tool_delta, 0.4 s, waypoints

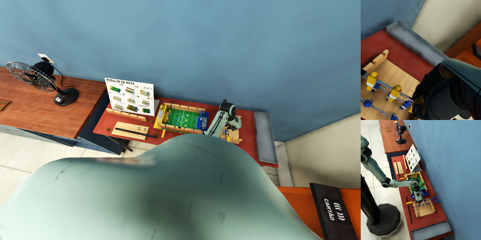R 363 829 389, -13 99 5, 97 14 -21, 6, tips 19 43 148, 30 68 150, 8 67 150, -13 51 67. Base. Head 20 62. Camera 985, 0 88 47, 100 0 0

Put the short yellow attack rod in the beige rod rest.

R503571531496500499494t502517494i498491497m500493496r500500500 B500500500 E499500
